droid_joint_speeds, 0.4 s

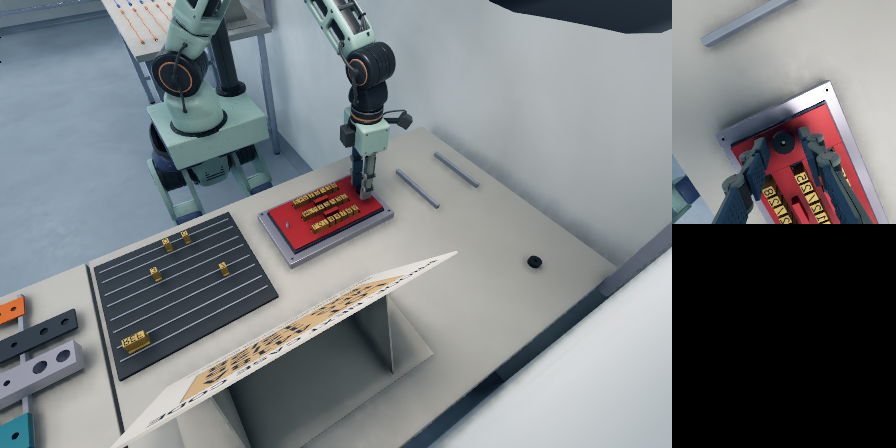R joints -59 31 -37 104 23 52 113, 445 243 55, 1 0 -100, 98 -19 1, 39. Torso joints 313. Base. Camera 920 -140 618, -54 36 -76, 54 84 1

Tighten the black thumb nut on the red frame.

[0.32, -0.09, 0.44, -0.01, -0.31, -0.05, -1.77, 0.71, 0.000, 0.000, 0.000, 0.000]
